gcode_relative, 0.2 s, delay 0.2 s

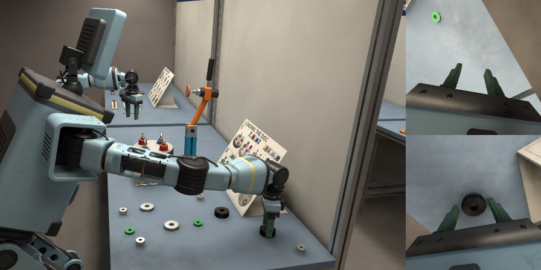R 618 -518 27, 0 0 -100, 59 81 0, 68. L 526 423 192, 0 0 -100, -30 95 0, 52. Base. Camera -208 -1250 719, 55 77 -32, 82 -56 6

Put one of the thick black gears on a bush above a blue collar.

T1 G91 G1 X-0.6 Y0.2 Z-1.9
